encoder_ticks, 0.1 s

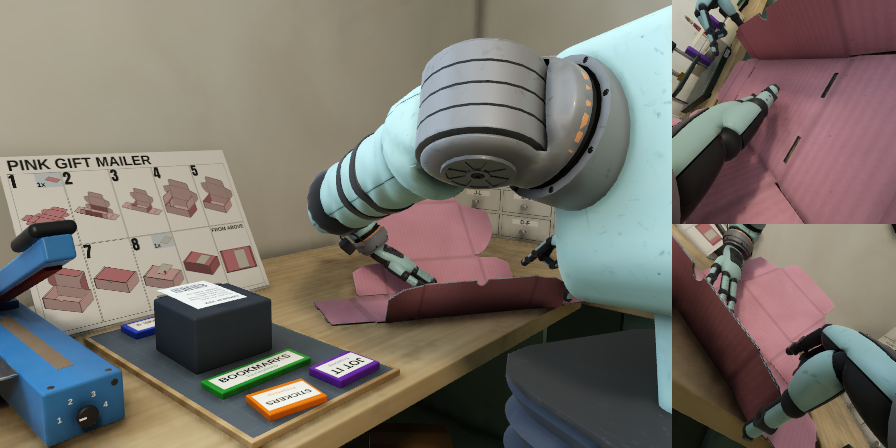R joints 16 50 -30 136 20 -66 66, 451 -166 855, 44 14 -89, 84 27 46, 60, tips 13 -10 103, 13 87 104, 5 37 63. L joints 76 21 -55 38 131 -95 -63, 579 54 791, 1 -1 -100, 40 92 0, 25, tips 47 -87 63, 23 -121 81, 3 -129 86. Torso joints 204. Base. Camera -318 511 1118, 92 -34 -17, -34 -94 1
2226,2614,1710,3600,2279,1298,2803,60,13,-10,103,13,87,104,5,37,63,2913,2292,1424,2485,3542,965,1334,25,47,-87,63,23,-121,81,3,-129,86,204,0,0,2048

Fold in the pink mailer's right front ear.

2238,2606,1702,3563,2264,1333,2791,60,13,-11,103,13,89,104,5,37,63,2916,2286,1408,2485,3520,971,1341,10,47,-87,63,22,-120,82,7,-113,99,204,0,0,2048
